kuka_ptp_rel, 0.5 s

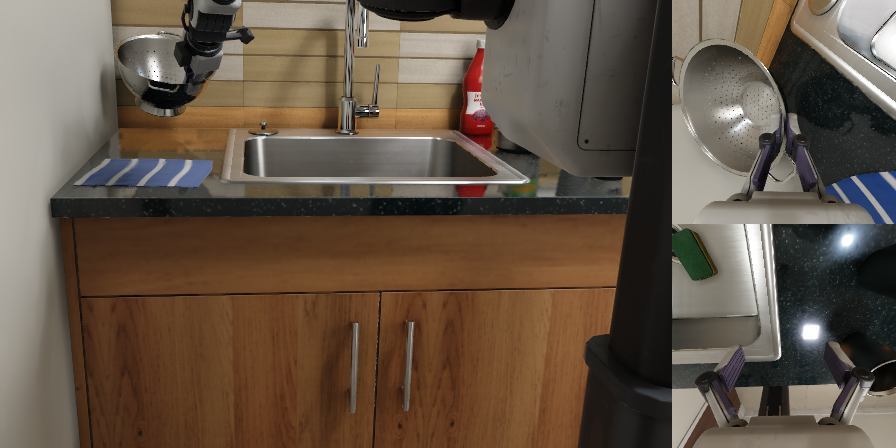R joints 119 -17 68 10 -50 8, 661 -96 259, 0 0 -100, 0 -100 0, 96. L joints 102 19 38 -8 -15 -73, 864 512 297, 71 23 -66, -54 -42 -73, 5. Torso joints 739. Camera -614 392 469, 95 -11 -30, -11 -99 3

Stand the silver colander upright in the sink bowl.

R: PTP_REL {A1 0.10, A2 0.03, A3 0.20, A4 0.06, A5 0.13, A6 -0.09}
L: PTP_REL {A1 5.20, A2 -0.60, A3 9.94, A4 0.42, A5 2.39, A6 -2.90}
L: GRIP(0.0)
